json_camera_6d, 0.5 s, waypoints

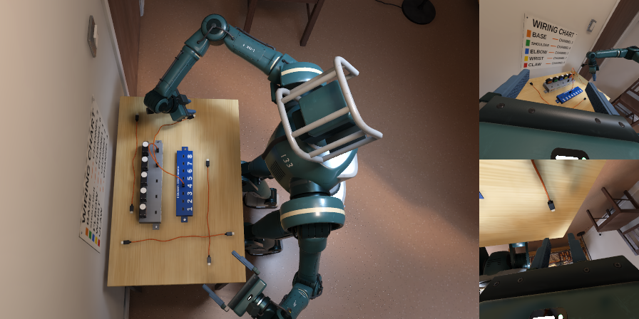R -185 -195 1556, 42 -3 91, -42 -89 17, 34. L -51 312 1169, -75 -61 25, 66 -71 25, 110. Base. Camera 1505, 13 -35 -93
{"right": {"position": [-0.185, -0.195, 1.556], "rotation": [-0.802, 0.451, 0.390, -0.421, -0.892, 0.165], "gripper": 0.034}, "left": {"position": [-0.051, 0.312, 1.169], "rotation": [-0.027, -0.355, -0.935, 0.661, -0.708, 0.249], "gripper": 0.110}, "base": [0.000, 0.000, 0.000]}

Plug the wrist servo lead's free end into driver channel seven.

{"right": {"position": [-0.190, -0.184, 1.588], "rotation": [-0.744, 0.504, 0.438, -0.426, -0.863, 0.270], "gripper": 0.034}, "left": {"position": [-0.051, 0.312, 1.169], "rotation": [-0.027, -0.355, -0.935, 0.661, -0.708, 0.250], "gripper": 0.110}, "base": [0.000, 0.000, 0.000]}
